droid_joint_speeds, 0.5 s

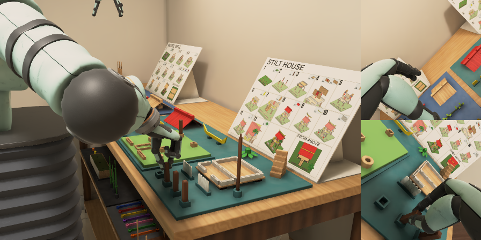R joints 30 67 -60 137 42 -89 107, 353 -218 62, 0 0 -100, 100 0 0, 0, tips 13 29 104, 14 45 106, 5 37 55. L joints -12 98 47 115 125 -99 58, 375 416 410, -1 0 -100, -100 0 1, 81, tips 13 10 103, 18 -89 104, 3 -90 105. Torso joints 302. Base. Camera 77 -902 388, 40 87 -28, 91 -41 0

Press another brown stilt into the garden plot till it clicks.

[0.17, 0.08, 0.07, 0.14, 0.30, -0.17, 0.08, 1.00, 0.000, 0.000, 0.000, 0.000, 0.000, 0.000, 0.000, 0.001, -0.003, 0.00, 0.00, -0.01, 0.00, -0.01, 0.02, -0.01, 0.00, 0.000, 0.000, 0.000, 0.000, 0.000, 0.000, 0.000, 0.000, 0.000, 0.003, 0.000, 0.000, 0.000]
